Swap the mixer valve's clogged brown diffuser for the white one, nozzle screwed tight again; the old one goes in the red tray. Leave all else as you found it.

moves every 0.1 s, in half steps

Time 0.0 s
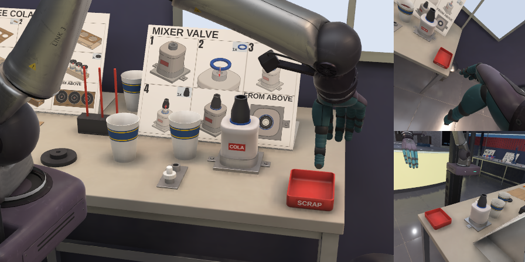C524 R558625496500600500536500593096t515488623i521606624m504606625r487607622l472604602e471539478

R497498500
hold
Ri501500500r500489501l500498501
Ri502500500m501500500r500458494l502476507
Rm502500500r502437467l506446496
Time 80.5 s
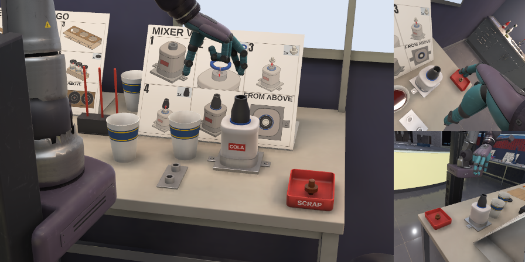C524 R512621585501600500599499512096t514487623i524606624m506606625r490540566l478539560e432528520

hold
hold
hold
hold
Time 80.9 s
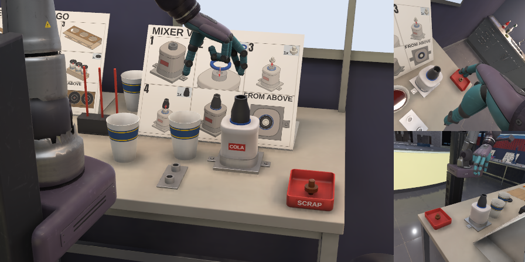C524 R512621585500600500599500512096t514487623i524606624m506606625r490540566l478539560e432528520

R501498496
hold
hold
hold
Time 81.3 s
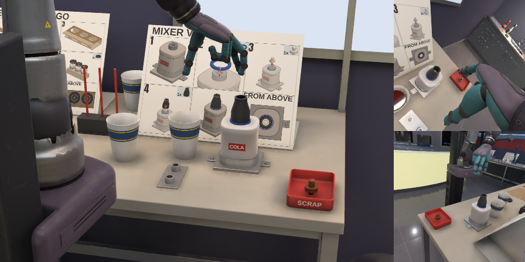C524 R512620585500600500599500512096t514487623i524606624m506606625r490540566l478539560e432528520

hold
R501500498
hold
hold
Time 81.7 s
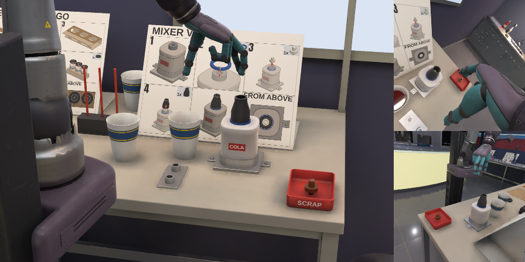C524 R512621585500600500599500512096t514487623i524606624m506606625r490540566l478539560e432528520

hold
hold
hold
hold
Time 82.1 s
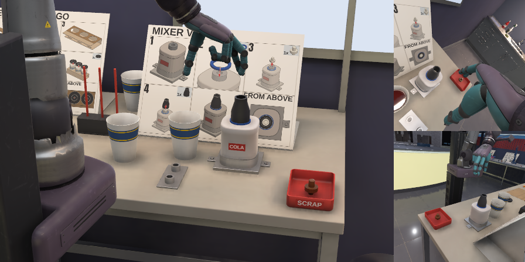C524 R512621585500600500599500512096t514487623i524606624m506606625r490540566l478539560e432528520

hold
hold
hold
hold
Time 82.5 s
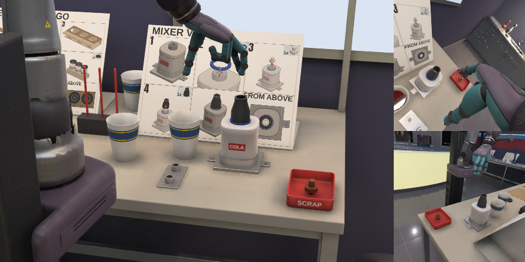C524 R512621585500600500599500512096t514487623i524606624m506606625r490540566l478539560e432528520

hold
hold
hold
hold
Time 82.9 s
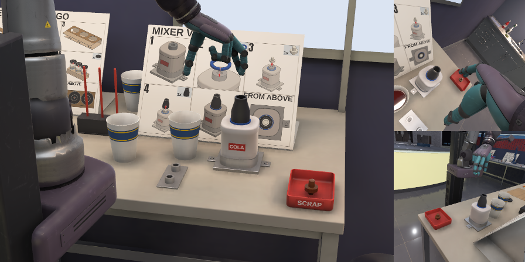C524 R512621585500600500599500512096t514487623i524606624m506606625r490540566l478539560e432528520

done
